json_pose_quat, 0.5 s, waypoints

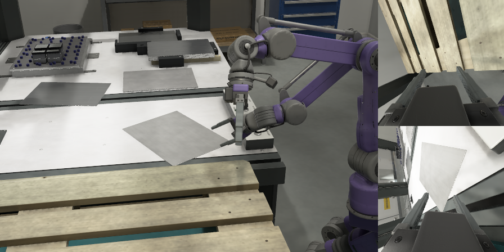R 493 232 42, 82 0 -58, -58 0 -82, 64. L 155 626 313, -30 49 -82, 43 -70 -58, 80. Camera -414 1529 901, 56 -69 -46, -78 -62 -2
{"right": {"position": [0.493, 0.232, 0.042], "rotation": [0.326, -0.629, 0.627, -0.325], "gripper": 0.064}, "left": {"position": [0.155, 0.626, 0.313], "rotation": [0.291, -0.918, -0.258, 0.081], "gripper": 0.080}}

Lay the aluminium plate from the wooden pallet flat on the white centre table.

{"right": {"position": [0.475, 0.237, 0.115], "rotation": [0.327, -0.628, 0.627, -0.326], "gripper": 0.080}, "left": {"rotation": [0.291, -0.918, -0.257, 0.080]}}
